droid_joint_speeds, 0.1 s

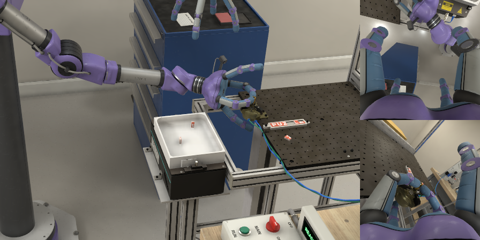R joints 35 -12 42 -105 -40 -150, 900 -224 81, 91 -41 -2, -41 -91 0, 5, tips 0 -12 162, 121 0 174, 0 13 163, -121 0 174. L joints 76 -23 33 118 143 -147, 737 -31 270, 0 0 -100, -37 -93 0, 195, tips 0 110 179, 110 0 179, 0 -110 179, -110 0 179. Camera 494 -1884 1105, 8 83 -55, 100 -6 5

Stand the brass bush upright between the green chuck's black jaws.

[0.01, 0.00, -0.05, -0.04, -0.02, 0.06, 1.00, 0.000, 0.000, 0.000, 0.000, 0.000, 0.000, 0.000, 0.000, 0.000, 0.000, 0.000, 0.000, 0.00, 0.00, 0.00, 0.00, 0.00, 0.00, 0.00, 0.000, 0.000, 0.000, 0.000, 0.000, 0.000, 0.000, 0.000, 0.000, 0.000, 0.000, 0.000]
